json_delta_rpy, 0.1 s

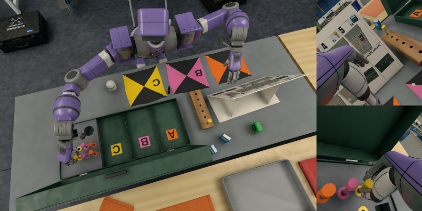R 609 -571 83, 2 1 -100, 82 -57 1, 18, tips 15 29 124, 25 62 126, 6 61 125, -11 43 56. L 380 359 151, 0 0 -100, -98 17 0, 96, tips 15 12 123, 21 -106 124, 4 -106 125, -13 -107 122. Base. Camera 815 -153 1022, -37 8 -93, 26 97 -2

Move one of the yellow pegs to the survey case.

{"right": {"grip": 0.24, "thumb": {"thumb_x": 0.0, "thumb_y": -2.0, "thumb_z": 0.0}, "index": {"index_x": 0.2, "index_y": 4.2, "index_z": -0.4}, "middle": {"middle_x": 0.0, "middle_y": 3.2, "middle_z": 0.1}, "ring": {"ring_x": 0.0, "ring_y": -0.5, "ring_z": 1.0}}}
